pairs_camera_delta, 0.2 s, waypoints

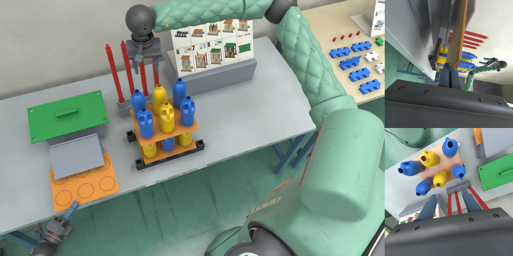R -164 -211 1067, -4 53 85, -98 13 -13, 59. L -454 299 1164, 40 -77 50, 4 -53 -85, 2. Base. Camera 1997, 4 -53 -85

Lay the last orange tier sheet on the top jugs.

R: position x=+6 y=-48 z=+16 rotation rx=-0.4 ry=+9.9 rz=+15.7 | L: position x=+27 y=+53 z=-31 rotation rx=+0.1 ry=+0.3 rz=+0.2 grip=-2 | base forward=+0 left=+0 turn_left=+0.0
